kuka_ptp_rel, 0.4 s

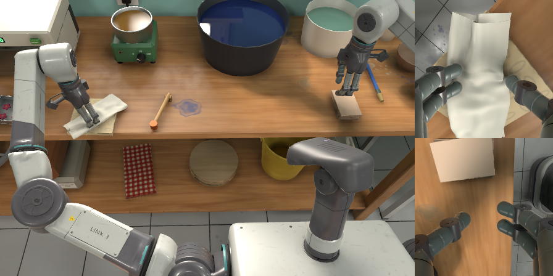R joints 148 36 -102 73 -67 105 39, 669 -184 988, 0 0 -100, -100 3 0, 30, tips 0 -24 146, 12 23 147, -12 23 146. L joints 153 69 -119 63 -82 101 34, 649 589 879, 0 0 -100, 74 67 0, 49, tips 0 34 145, 12 -32 146, -12 -33 146. Torso joints 46. Camera -6 238 1715, 56 -3 -83, -3 -100 2

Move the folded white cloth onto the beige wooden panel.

R: GRIP(30.3)
L: PTP_REL {A1 -0.06, A2 -0.07, A3 0.00, A4 -0.08, A5 0.03, A6 -0.05, A7 -0.02}
L: GRIP(21.2)
L: SET_thumb({thumb_x 0.0, thumb_y -9.1, thumb_z -1.3})
L: SET_index({index_x 0.0, index_y 8.1, index_z -0.7})
L: SET_middle({middle_x 0.0, middle_y 8.0, middle_z -0.7})
